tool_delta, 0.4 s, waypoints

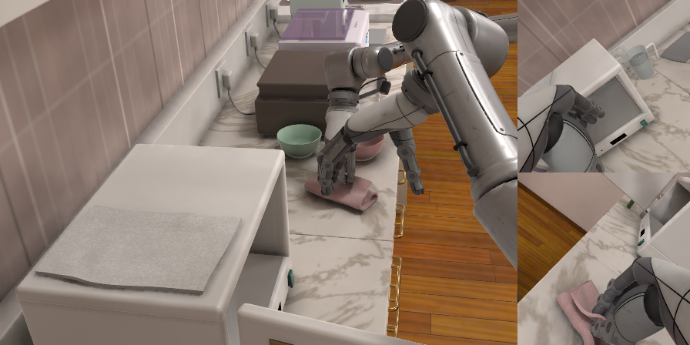R 139 692 1168, 0 100 0, -24 0 -97, 3, tips 17 42 134, 25 62 135, 6 61 135, -11 57 132. L 128 468 768, 0 100 0, 97 0 -22, 104, tips 9 10 133, 25 -112 135, 6 -113 135, -11 -113 131. Camera 740, -4 50 87, 100 7 0

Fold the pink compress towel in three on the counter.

R511493503496500550501t499500500i500498500m500500500r500500500 L500500500500500500500
